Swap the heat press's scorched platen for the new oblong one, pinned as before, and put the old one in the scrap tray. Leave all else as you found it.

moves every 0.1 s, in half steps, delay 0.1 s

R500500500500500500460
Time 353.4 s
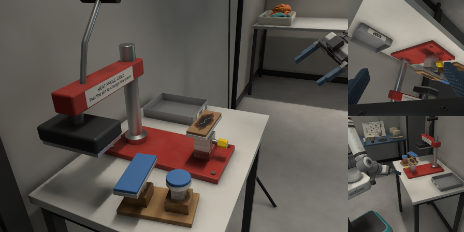C527 R603573466422562501524532408110e645468402

R497500498503498499460
R493500496505494499460
R484498491511488497460
R476496486516482496462
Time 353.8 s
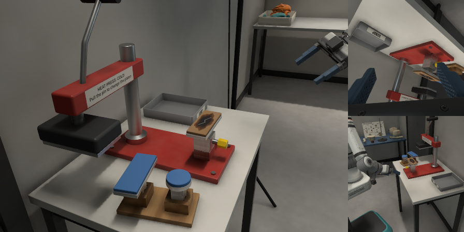C527 R602573465422563500528535411081e644468402

R468496479520478493500
R465498477523474493500
R463498476526472492500
R463498476527472493500
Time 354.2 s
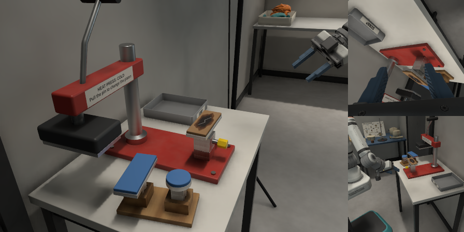C527 R596573461425567498543545421052e642467399

R461496475527472493500
R461496475527472493500
R461496475527470493500
R464498474526470492500
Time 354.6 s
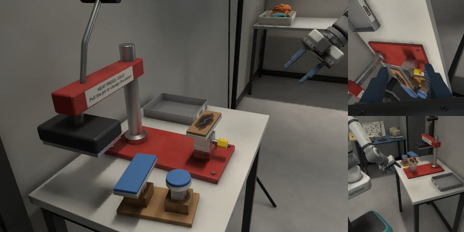C527 R588572456430571497559556441052e640466393

R464498474526472492500
R464498474526472492500
R463496472527472493500
R465496473527472493500
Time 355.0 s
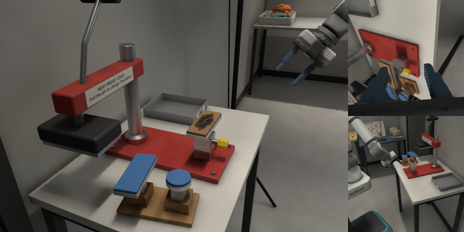C527 R579572450435576497573561469052e639465386

R465496473527472493500
R465496473526470492500
R465496473525470494500
R465496473525472494500
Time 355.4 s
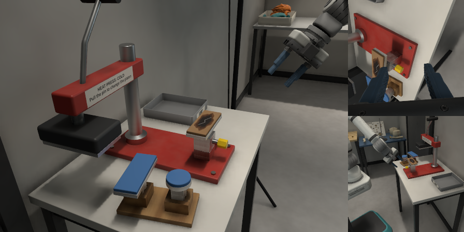C527 R572571444440580499580560496052e639464382

R466496471527472493500
R467496469527472493500
R467496469527472493500
R466496471526472492500
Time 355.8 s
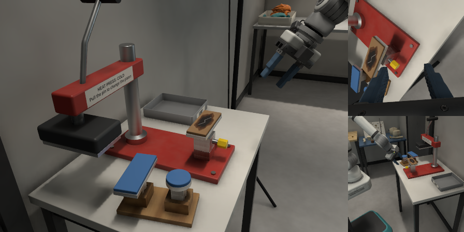C527 R566570439443582502581555519052e640464378

R464496470526470492500
R466496471526470492500
R467496469527472493500
R467496469526472495500
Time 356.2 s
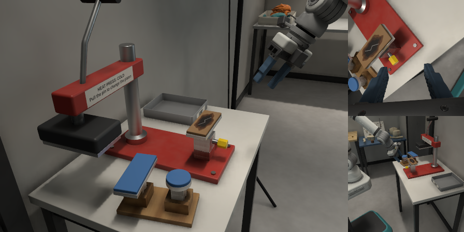C527 R558570432448585508577542548052e641464375

R468496467525472494500
R468494467526470492500
R468494467527470493500
R468494467527472493500
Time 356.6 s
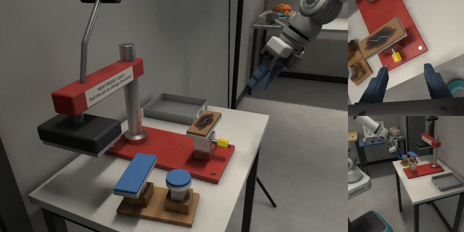C527 R553569426450586513568530567052e642464374

R469496466526472492500
R469494466526472492500
R471496467525472494500
R473494470524474495500
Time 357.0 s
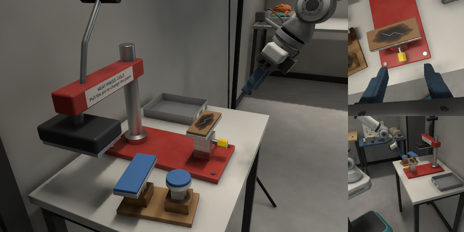C527 R546568419452585520553510584052e642464374

R479496476519480495500
R485496482512486495500
R492500490505492499500
hold
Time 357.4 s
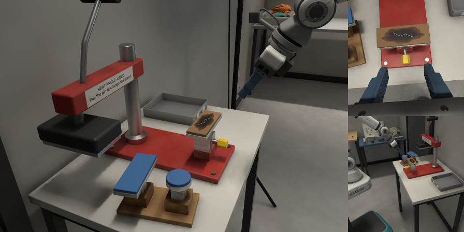C527 R543567415452585523544500590052e642464374

R500500500
hold
hold
R500502500
R500508500e500508500
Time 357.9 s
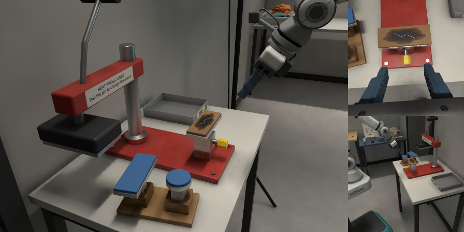C527 R542567415451584523543500590052e641464375

R500522500e500522500
R500536500e500538500
R500548500e497544501
R500556500e494546503
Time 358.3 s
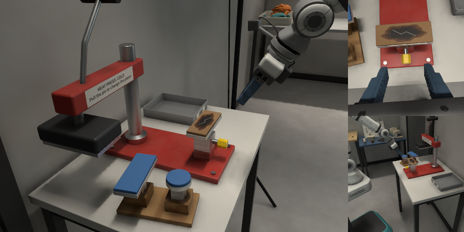C527 R542573415451584523543500590052e641468375

R500552500e495546501
R500548500e497546501
R500544500e500544500
R501544498e500544500
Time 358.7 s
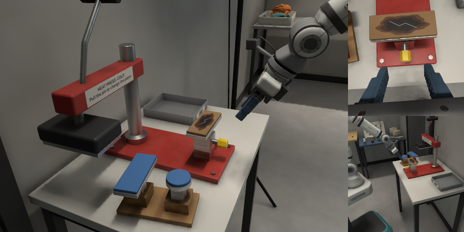C527 R542583415452584523543500590052e640477375

R500542500e503544499
R500542500e503544499
R500544500e500544500
R500542500e500544500
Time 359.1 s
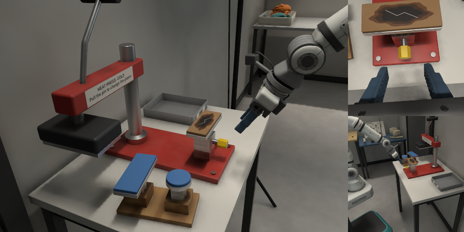C527 R542592415451584523543500590052e640486375

R500540500e503544499
R500530500e509544496
R500518500e509530496
hold
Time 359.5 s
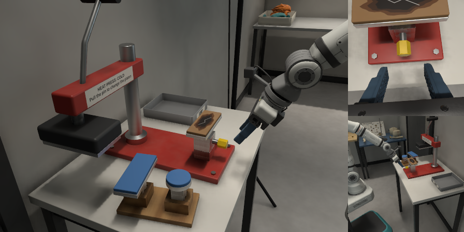C527 R542600415451584523543500590052e641495375

hold
hold
hold
hold
R491508504500500500490
